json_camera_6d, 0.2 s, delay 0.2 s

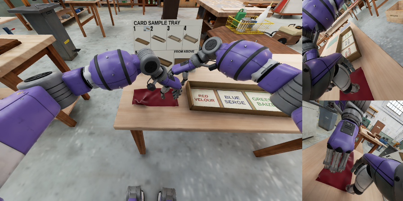R 128 -85 544, -9 67 74, -98 -18 4, 40, tips 15 19 124, 21 74 125, 4 74 125, -12 75 122. L 90 -19 498, -2 55 84, -99 9 -9, 40, tips 15 -19 125, 21 -74 126, 4 -74 125, -12 -75 122. Base. Camera 1274, 0 -62 -79
{"right": {"position": [0.128, -0.085, 0.544], "rotation": [-0.154, 0.721, -0.676, -0.984, -0.177, 0.035], "gripper": 0.040, "thumb": [0.015, 0.019, 0.124], "index": [0.021, 0.074, 0.125], "middle": [0.004, 0.074, 0.125], "ring": [-0.012, 0.075, 0.122]}, "left": {"position": [0.090, -0.019, 0.498], "rotation": [0.124, 0.832, -0.541, -0.992, 0.091, -0.089], "gripper": 0.040, "thumb": [0.015, -0.019, 0.125], "index": [0.021, -0.074, 0.126], "middle": [0.004, -0.074, 0.125], "ring": [-0.012, -0.075, 0.122]}, "base": [0.000, 0.000, 0.000]}

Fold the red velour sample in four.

{"right": {"position": [0.128, -0.067, 0.570], "rotation": [-0.120, 0.720, -0.683, -0.990, -0.140, 0.026], "gripper": 0.040, "thumb": [0.015, 0.019, 0.124], "index": [0.021, 0.074, 0.125], "middle": [0.004, 0.074, 0.125], "ring": [-0.012, 0.075, 0.122]}, "left": {"position": [0.121, -0.003, 0.521], "rotation": [-0.044, 0.837, -0.545, -0.996, -0.076, -0.036], "gripper": 0.040, "thumb": [0.015, -0.019, 0.125], "index": [0.021, -0.074, 0.126], "middle": [0.004, -0.074, 0.125], "ring": [-0.012, -0.075, 0.122]}, "base": [0.000, 0.000, 0.000]}
